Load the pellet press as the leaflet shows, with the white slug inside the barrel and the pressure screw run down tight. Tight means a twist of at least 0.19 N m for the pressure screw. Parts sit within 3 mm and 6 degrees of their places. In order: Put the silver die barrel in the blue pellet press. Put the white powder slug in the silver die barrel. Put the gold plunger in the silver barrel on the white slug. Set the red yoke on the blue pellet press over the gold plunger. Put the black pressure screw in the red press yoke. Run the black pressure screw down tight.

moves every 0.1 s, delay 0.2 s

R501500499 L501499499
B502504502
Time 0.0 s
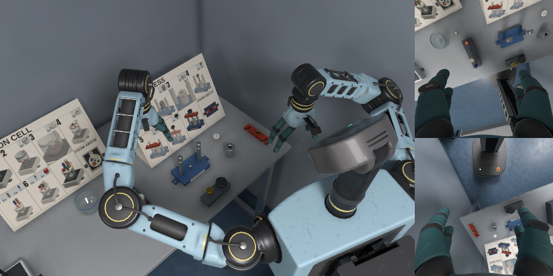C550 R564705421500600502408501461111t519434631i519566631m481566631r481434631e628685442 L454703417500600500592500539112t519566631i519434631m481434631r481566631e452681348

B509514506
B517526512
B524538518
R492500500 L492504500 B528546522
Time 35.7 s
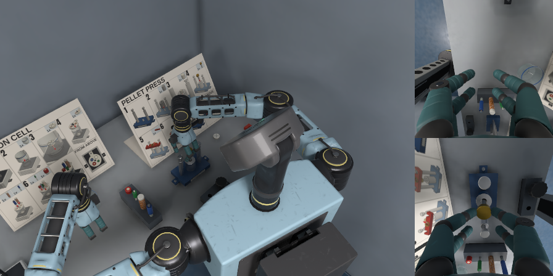C550 R478759452500600499570499429021t518481631i519519632m481529631r481471631e555702448 L414743367500600500430500572030t519523631i519477631m481477631r481523631e420696291

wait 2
R502500499
R502501499
R502503499
R501504500
R501506500
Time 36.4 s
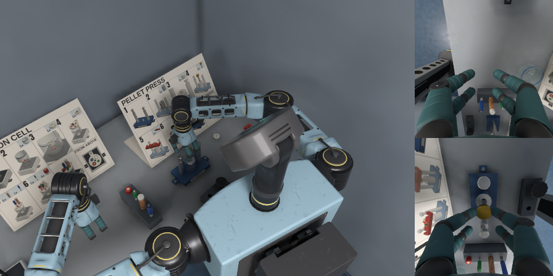C550 R478759452500600499570499429021t518481631i519519632m481529631r481471631e555702448 L414743367500600500430500572030t519523631i519477631m481477631r481523631e420696291

R501506500
R502507499
R502507499
R502507499
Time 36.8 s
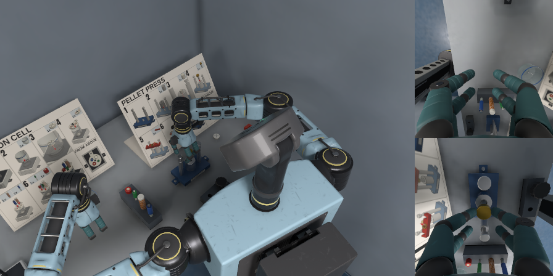C550 R478761452500600499570499429021t518481631i519519632m481529631r481471631e555703447 L414743367500600500430500572030t519523631i519477631m481477631r481523631e420696291

R502507499
R502507499
R502507499
R501507500
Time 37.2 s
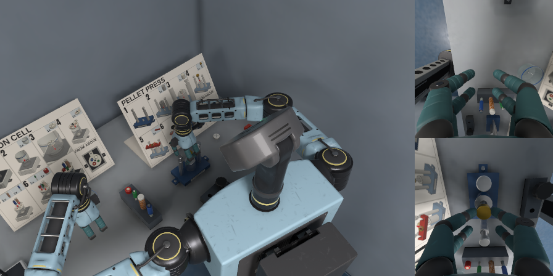C550 R478764452500600499570499429021t518481631i519519632m481529631r481471631e555704447 L414743367500600500430500572030t519523631i519477631m481477631r481523631e420696291

R501506500
hold
R502499500
Rt501500500i500499500
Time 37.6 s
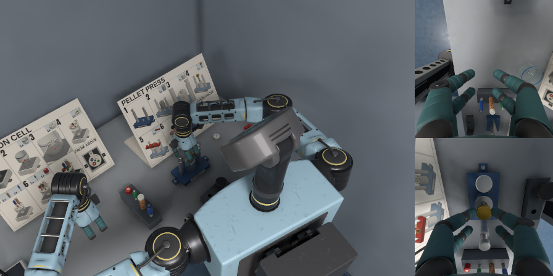C550 R478766452500600499570499429021t518482631i519519631m481529631r481471631e555705447 L415743367500600500430500572030t519523631i519477631m481477631r481523631e420696291

hold
R501498499t502500500i500497499
Rt501502500i500496498
Rt501503500i500494498
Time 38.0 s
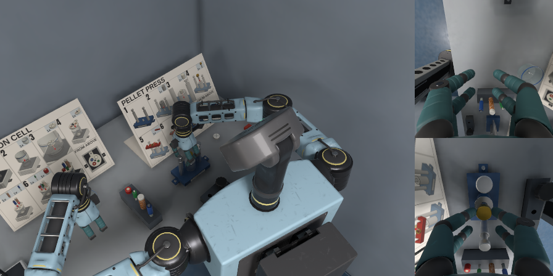C550 R478766452500600499570499429023t519481631i519520632m481529631r481471631e555705447 L414743367500600500430500572030t519523631i519477631m481477631r481523631e420696291

Rt499504500i500493498
Ri500494498
Rt499502499i500498499
Rt501499499i500501500m500501500r500499500
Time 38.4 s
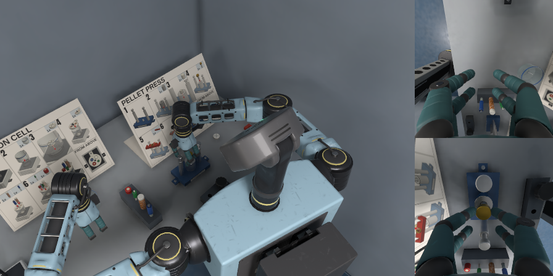C550 R478765452500600499570499429021t519481632i519519631m481529631r481471631e555705447 L414743367500600500430500572030t519523631i519477631m481477631r481523631e420696291

Rt501497499i500503500m500503500r500497500
Rt501495500i500505500m500505500r500495500
Rt500486500i500514500m500509500r500491500
Rt499488500i500512500m500505500r500495500
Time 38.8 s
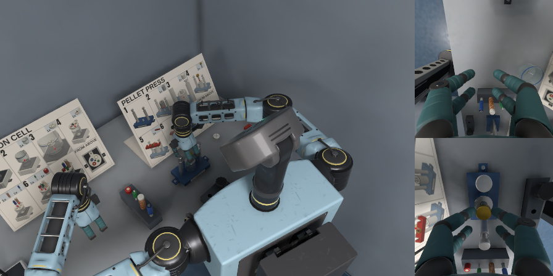C550 R478765452500600499570499429025t520479631i519521631m481530631r481470631e555705447 L414743367500600500430500572030t519523631i519477631m481477631r481523631e420696291

Rt499492500m500500501r500500501
R502499500
R503488500m500497500r500502500
R504475501501501501500
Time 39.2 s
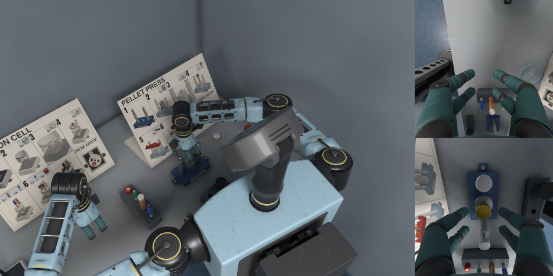C550 R478765452500600499570499429049t519467631i519532631m481535631r481465631e555705447 L414743367500600500430500572030t519523631i519477631m481477631r481523631e420696291

R513459507501506501500
R524450515501513501500
R539457525500523500500
R552471533500531500500
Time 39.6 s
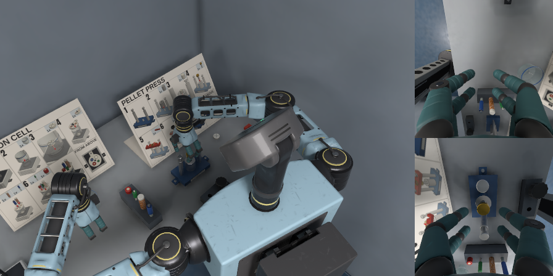C550 R480757453499600500568501427050t519467632i519533631m481533631r481467631e556703448 L414743367500600500430500572030t519523631i519477631m481477631r481523631e420696291

R560484539500536500500e552492511
R565491541499539500500
R566495542499540500500
R567498543499541499500
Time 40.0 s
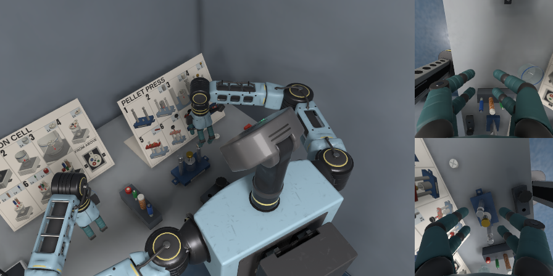C550 R495748464498600501542502409050t519467632i519533631m481533631r481467631e570699452 L415743367500600500430500572030t519523631i519477631m481477631r481523631e420696291

R568500542500541499500
R568501541500541499500
R568501541500540499500e546497492
R568502542500540499500
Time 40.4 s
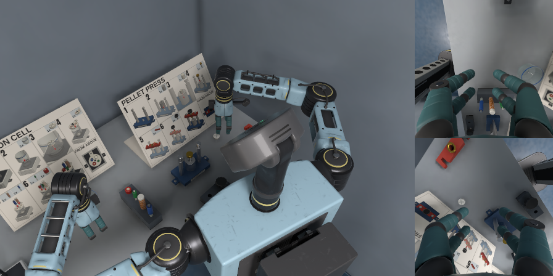C550 R516747477498600501500501400050t519467632i519533631m481533631r481467631e587698453 L414743367500600500430500572030t519523631i519477631m481477631r481523631e420697291

R566505542500540500500
R563511541500539500500
R557525537500535500500
R549540532500530499500
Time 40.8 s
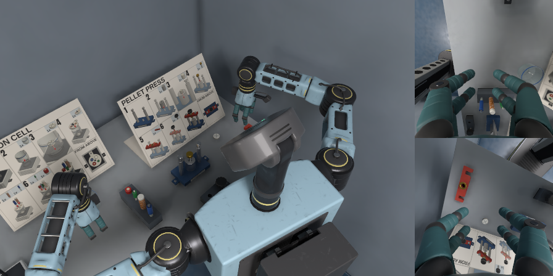C550 R537748490498600501457500410050t519467632i519533631m481533631r481467631e601698450 L415743367500600500430500572030t519523631i519477631m481477631r481523631e420696291

R536555522501521499500
R523563513501513499500
R513560505e498516499
R506549501
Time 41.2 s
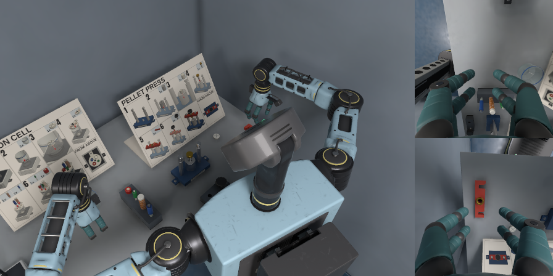C550 R552761499499600501432500427050t519467632i519533631m481533631r481467631e607701448 L415743367500600500430500572030t519523631i519477631m481477631r481523631e420696291

R503533498501501500500
hold
hold
hold
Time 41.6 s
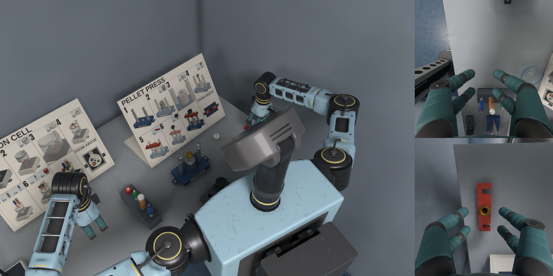C550 R554776500500600501429501430050t519467632i519533631m481533631r481467631e607706448 L415743367500600500430500572030t519523631i519477631m481477631r481523631e420696291

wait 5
R500500499
hold
hold
R500508500
R499516501500499500500
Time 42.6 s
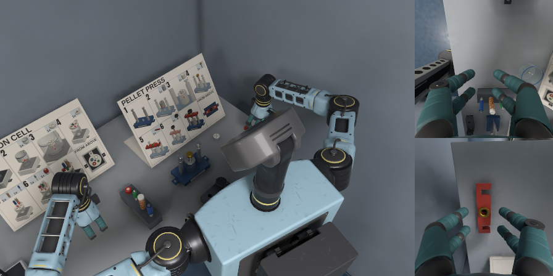C550 R554777500500600502429501430050t519467632i519533631m481533631r481467631e607707447 L415743367500600500430500572030t519523631i519477631m481477631r481523631e420696291

R500523501
R500525501
R501524499
R500520499
